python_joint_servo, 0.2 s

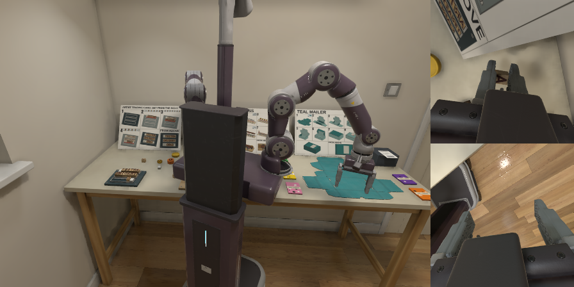R joints 74 -5 44 105 0 37 -75, 142 -476 147, 0 0 -100, 0 -100 0, 94. L joints 32 25 39 80 -32 28 77, 419 481 79, 4 32 -95, 99 -14 0, 21. Torso joints 683. Base. Camera -788 -321 674, 82 40 -41, 44 -90 1
right.servo_j([1.299, -0.093, 0.759, 1.838, 0.006, 0.640, -1.305])
right.gripper.move(0.094)
left.servo_j([0.566, 0.431, 0.682, 1.396, -0.554, 0.480, 1.344])
left.gripper.move(0.021)
torso.move(0.683)
base.move(0.000, 0.000, 0.000)

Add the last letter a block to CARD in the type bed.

right.servo_j([1.300, -0.093, 0.759, 1.838, 0.007, 0.641, -1.306])
left.servo_j([0.611, 0.245, 0.815, 1.551, -0.672, 0.407, 1.484])
left.gripper.move(0.016)
